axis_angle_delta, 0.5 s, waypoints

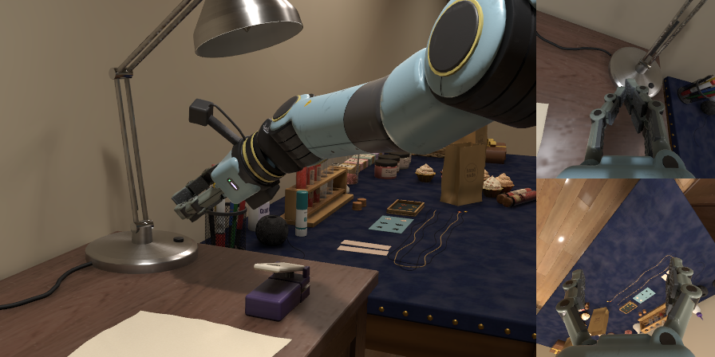R 516 -241 250, 0 0 -100, 0 100 0, 104. L 483 463 103, 71 45 -55, 68 -66 33, 0. Camera -419 704 345, 91 -36 -21, -37 -93 2

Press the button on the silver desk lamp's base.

right position: 0.0 0.0 -0.1
left position: 1.4 -0.9 -0.3; rotation: 0.64 0.18 -0.75 5.0; gripper: 0.0
